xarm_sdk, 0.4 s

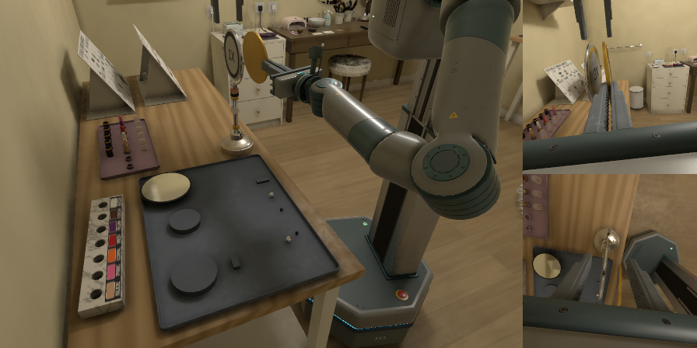R 543 -157 421, 0 0 -100, -95 -30 0, 60. L 442 6 326, 40 -92 1, -92 -39 5, 5. Base. Camera 561 920 614, -9 -81 -58, -99 11 0
right.set_servo_cartesian([542.9, -157.4, 420.9, 179.9, 0.1, -72.5])
right.set_gripper_position(397)
left.set_servo_cartesian([442.1, 5.7, 325.8, 82.9, -87.0, 30.4])
left.set_gripper_position(35)
base.move(0.0, 0.0, 0.0)

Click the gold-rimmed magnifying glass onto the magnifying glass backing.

right.set_servo_cartesian([543.1, -158.2, 420.7, 179.9, 0.2, -72.5])
left.set_servo_cartesian([481.2, -45.0, 326.5, 92.0, -87.2, 20.9])
left.set_gripper_position(2)
